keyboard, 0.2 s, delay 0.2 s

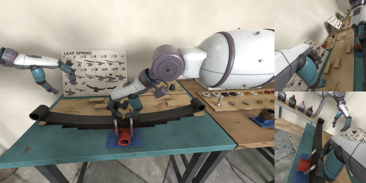R -52 296 304, -7 100 2, -97 -7 25, 3, tips 25 41 133, 27 74 135, 9 55 85. L -335 225 427, 19 97 18, -69 26 -68, 57, tips 21 -19 153, 30 -97 155, 6 -96 155. Base. Head -4 31. Camera 395, 0 52 86, 100 0 0

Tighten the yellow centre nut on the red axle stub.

R> z2 thumb 0 -8 3 index -1 9 4 L> x1
